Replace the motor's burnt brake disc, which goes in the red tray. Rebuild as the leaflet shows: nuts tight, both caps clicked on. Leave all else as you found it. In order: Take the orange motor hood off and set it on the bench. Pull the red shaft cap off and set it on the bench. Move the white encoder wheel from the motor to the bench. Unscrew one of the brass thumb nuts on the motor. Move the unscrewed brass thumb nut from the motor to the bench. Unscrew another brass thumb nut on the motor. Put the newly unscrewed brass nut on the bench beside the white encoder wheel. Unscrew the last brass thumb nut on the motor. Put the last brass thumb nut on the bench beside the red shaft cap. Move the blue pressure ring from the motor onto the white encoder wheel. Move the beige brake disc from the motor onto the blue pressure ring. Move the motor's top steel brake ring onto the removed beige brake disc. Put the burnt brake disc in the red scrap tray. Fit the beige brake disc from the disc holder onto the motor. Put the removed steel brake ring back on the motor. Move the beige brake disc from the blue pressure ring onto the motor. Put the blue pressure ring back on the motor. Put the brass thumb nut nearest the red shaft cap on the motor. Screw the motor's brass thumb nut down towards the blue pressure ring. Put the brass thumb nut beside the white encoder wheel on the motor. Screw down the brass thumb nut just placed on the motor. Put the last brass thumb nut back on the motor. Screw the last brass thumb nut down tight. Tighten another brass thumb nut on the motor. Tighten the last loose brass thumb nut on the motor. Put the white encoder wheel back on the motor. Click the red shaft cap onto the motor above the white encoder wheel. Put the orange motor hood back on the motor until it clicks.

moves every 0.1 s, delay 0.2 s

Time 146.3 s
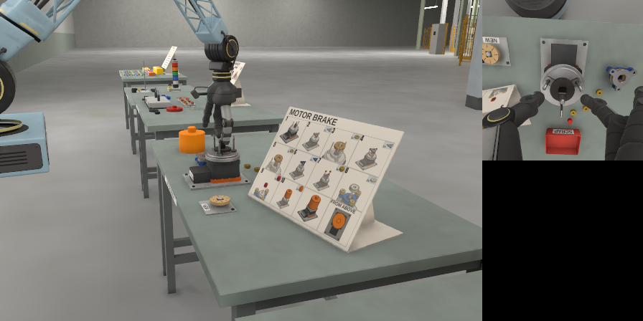C516 R484582598500600500472500596067t500454676i530625657m500544678r470622659e431435532

R500513500
hold
hold
hold
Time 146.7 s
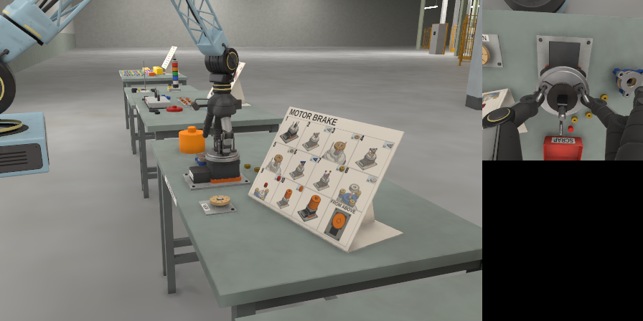C516 R484589598500600500472500596067t500454676i530625657m500544678r470622659e433438534

R500501500t500502500m500498500r500502498
Rt500505500m500495500
R500501499
Rt500505500m500495500r500503497
Rt500505500m500495500
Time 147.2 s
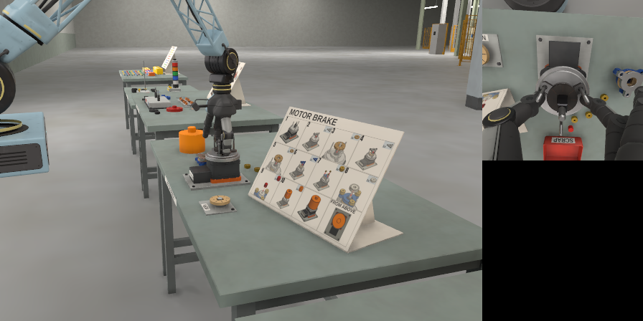C516 R484589598500600500472500596062t500456676i530625657m500542678r470621660e433438534

R500500500t500505500m500495500
Rt500501500m500500501
Rt500506499i500497502m500489498r500502498
Rt500514497i500493506m500478494r500499501
Rt500520495i500493506m500469490r500495504
Ri500492506m500471491r500493506
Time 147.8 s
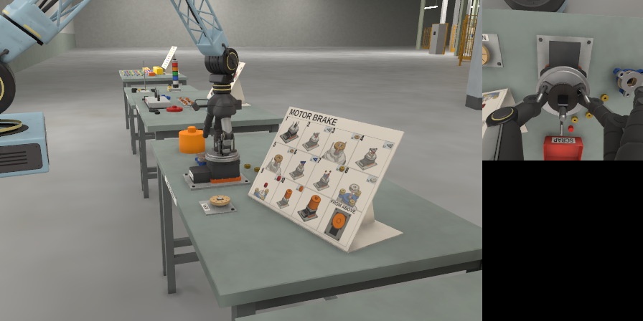C516 R484589598500600500472500596055t500460676i530624657m500538678r470621661e433438534

R500498500t500521495i500492506m500470491r500492506
R500489500i500492506r500493505
R500478500i500492505
R500470500i500492505r500499501
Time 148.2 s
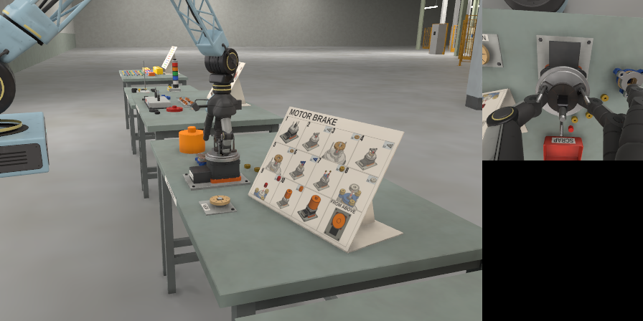C516 R484589598500600500472500596051t500461676i530615665m500536678r470613667e433438534

R500468500i500492505
R501470500i500492505
R501474499i500492504
R501485499
